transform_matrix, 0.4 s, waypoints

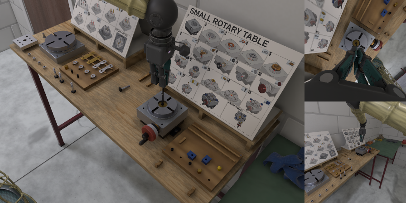R 710 -526 1062, 0 0 -100, -99 -15 0, 5. Base. Camera 181 -946 1650, 53 45 -71, 65 -76 0
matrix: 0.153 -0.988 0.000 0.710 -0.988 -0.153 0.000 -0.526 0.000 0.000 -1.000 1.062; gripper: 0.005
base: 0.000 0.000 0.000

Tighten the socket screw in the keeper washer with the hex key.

matrix: -0.124 -0.992 -0.002 0.714 -0.992 0.124 0.001 -0.525 -0.001 0.002 -1.000 1.060; gripper: 0.000
